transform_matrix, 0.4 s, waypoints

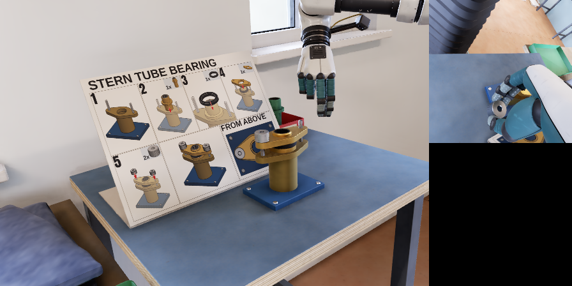R 351 -453 144, 0 0 -100, -13 99 0, 20, tips 15 29 124, 23 64 125, 6 64 126, -10 43 56, -22 42 51. Base. Camera 291 392 383, 34 -88 -34, -94 -33 -9
matrix: -0.991 -0.132 -0.003 0.351 -0.132 0.991 -0.003 -0.453 0.003 -0.003 -1.000 0.144; gripper: 0.020; thumb: 0.015 0.029 0.124; index: 0.023 0.064 0.125; middle: 0.006 0.064 0.126; ring: -0.010 0.043 0.056; little: -0.022 0.042 0.051
base: 0.000 0.000 0.000

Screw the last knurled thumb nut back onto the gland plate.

matrix: -0.991 -0.132 -0.003 0.370 -0.132 0.991 -0.001 -0.413 0.003 0.000 -1.000 0.177; gripper: 0.005; thumb: 0.016 0.046 0.119; index: 0.022 0.057 0.123; middle: 0.006 0.055 0.122; ring: -0.010 0.044 0.056; little: -0.021 0.042 0.051
